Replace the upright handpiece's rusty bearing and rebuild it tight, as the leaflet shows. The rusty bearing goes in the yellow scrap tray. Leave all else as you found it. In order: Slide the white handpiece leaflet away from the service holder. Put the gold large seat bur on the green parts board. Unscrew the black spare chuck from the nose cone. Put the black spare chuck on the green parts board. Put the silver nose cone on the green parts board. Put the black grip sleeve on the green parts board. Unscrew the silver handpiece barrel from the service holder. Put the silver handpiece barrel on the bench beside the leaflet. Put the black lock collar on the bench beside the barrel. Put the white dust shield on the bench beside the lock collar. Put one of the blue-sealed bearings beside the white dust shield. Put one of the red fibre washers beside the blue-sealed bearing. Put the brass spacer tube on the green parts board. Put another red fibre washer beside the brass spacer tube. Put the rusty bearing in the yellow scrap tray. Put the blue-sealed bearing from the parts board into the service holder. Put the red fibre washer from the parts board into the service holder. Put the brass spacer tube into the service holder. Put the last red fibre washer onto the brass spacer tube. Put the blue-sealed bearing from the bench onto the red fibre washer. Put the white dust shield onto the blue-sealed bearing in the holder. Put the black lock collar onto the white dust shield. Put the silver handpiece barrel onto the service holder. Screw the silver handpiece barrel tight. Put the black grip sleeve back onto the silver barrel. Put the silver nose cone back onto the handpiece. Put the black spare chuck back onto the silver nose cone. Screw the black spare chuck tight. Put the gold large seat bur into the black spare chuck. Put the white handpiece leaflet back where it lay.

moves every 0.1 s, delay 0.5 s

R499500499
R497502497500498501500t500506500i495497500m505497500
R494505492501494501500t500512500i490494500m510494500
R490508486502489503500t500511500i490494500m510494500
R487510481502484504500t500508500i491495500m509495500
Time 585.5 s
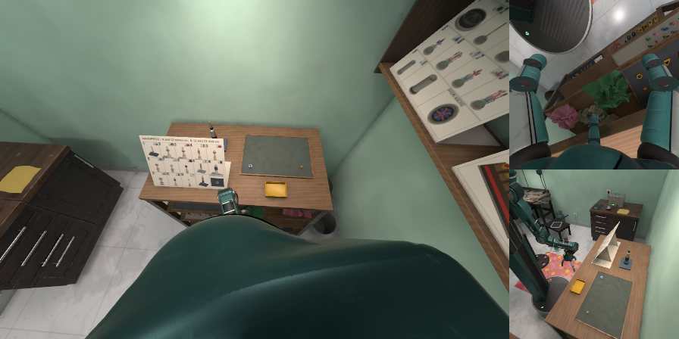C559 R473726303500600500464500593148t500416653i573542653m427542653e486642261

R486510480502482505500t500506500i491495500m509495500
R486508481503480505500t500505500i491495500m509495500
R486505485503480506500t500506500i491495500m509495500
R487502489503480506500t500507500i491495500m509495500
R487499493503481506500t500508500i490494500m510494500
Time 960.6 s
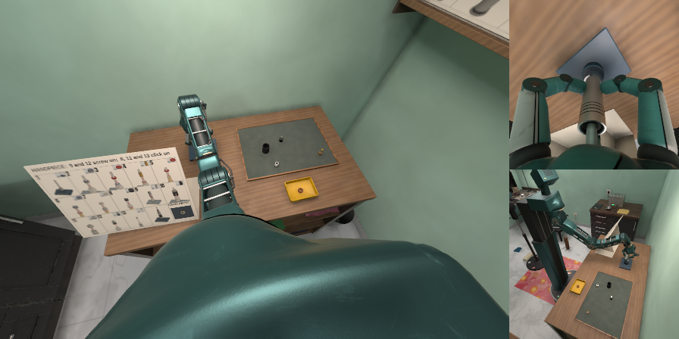C559 R436645378500600500559500419026t500478636i517510636m481511637e469611306

R501500499500475500500i503501501
R501500499500455500500
R501500499500445500500
R501499499500444500500
R500499499500449501500
R500499499499454501500
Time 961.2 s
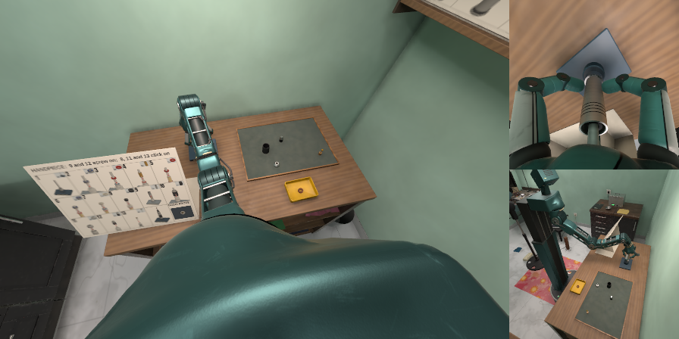C559 R436645378500600500564500423031t500475636i519511635m479512636e470610307

R500500499499465500500t500506500i496498500m504498500
R500499499500481500500
R501499498500494500500i496498500
R501499498500498500500t500498500i496498500m499500500
R502500498500509500500i496498500
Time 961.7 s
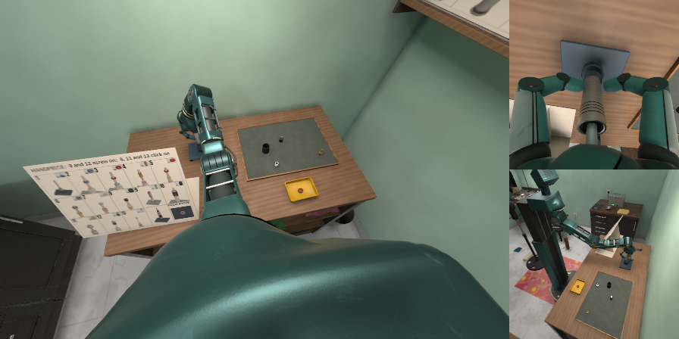C559 R436646378500600500600500504033t500475636i521512636m479512636e472596316

R501500498500526500500t500503498i497498498m504498498
R501501498500540500500t500508496i492495494m510494494
R500500498501550500500t500512493i487493489m515491490
R500499498501555500500t500514492i484491488m517490488
R500499498501558500500t500514491i484491487m517490487
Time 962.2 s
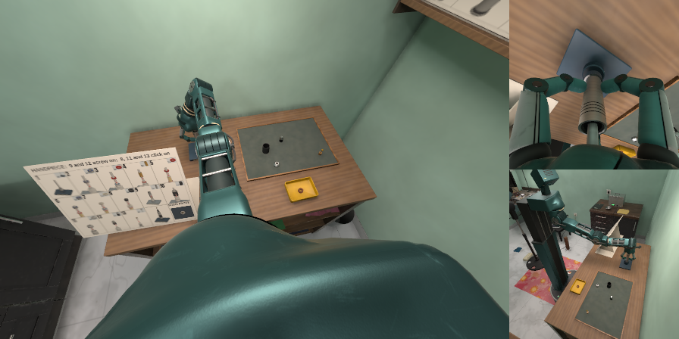C559 R436645378500600500596500529026t500477637i517510637m481511637e472590319

R500499499501556501500t500511493i487492490m514492490
R499499499501538501500t500504498i495497497m506497497
Rt500499500i501500500m500500501
Rt500498500m499501500
R500499500500496499500i501501499m498501499
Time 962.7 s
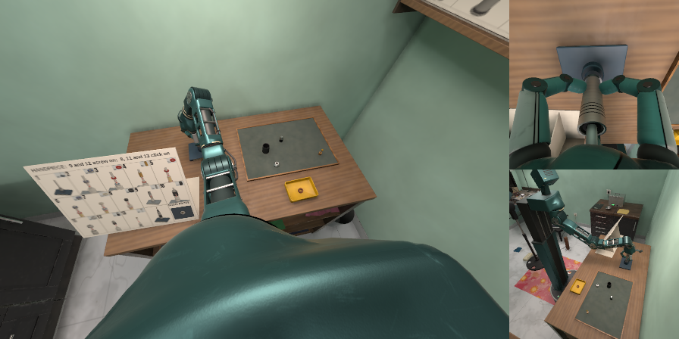C559 R436646378500600500587499451022t500479636i515509636m483510636e471609308

R500500500500478499500t500498499i502501499m498501499
R500500499500458499500
R501500499500446500500t500499500i502501500
R501500499499444501500i501500500
R501500499499447501500i503502500
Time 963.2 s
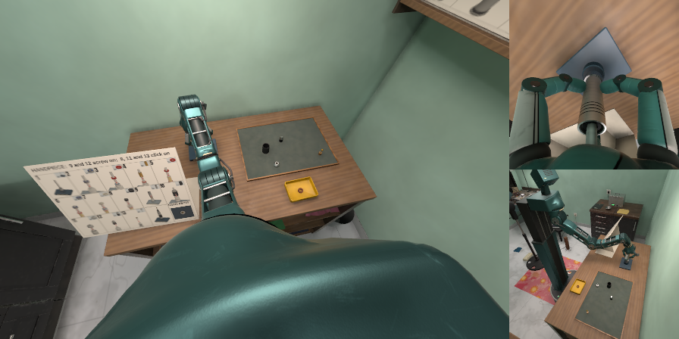C559 R436645378499600500559501419026t500477636i516510636m481511636e469611306

R500499499500452501500m499500500
R500499499500462501500t500505501i497498501m503498501
R500499499500478500500i497498501
R501499498t500505500i496498500m504498500
R502499498500498500500t500499499i496498500m500500499
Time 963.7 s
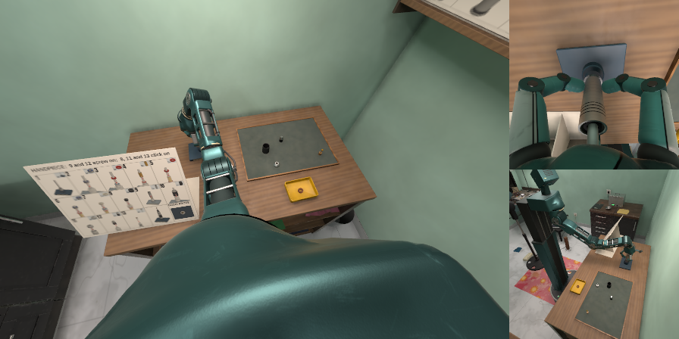C559 R436646378500600500599500484030t500475636i519511636m479512636e472601314

R502500498500506500500i496498500m500500499
R502500499500523500500t500504497i495497497m506497497
R501500498500538500500t500510494i490494492m512493492
R500500497500548500500t500515491i485491487m518490487
R500499498500554500500t500515491i484491487m517490487
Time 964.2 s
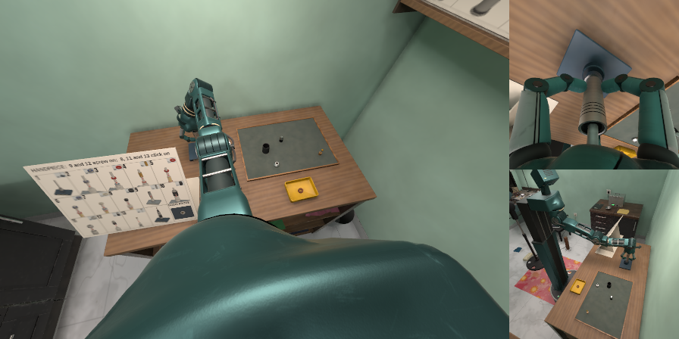C559 R436645378500600500596500529025t500479637i517510636m481511637e471590319

R500499498501557500500
R500499499501558500500t500513493i486492489m516490489
R499499499501542500500t500506497i493496496m508495496
Rt500499500i499500500m501500500
Ri501500500m499500500
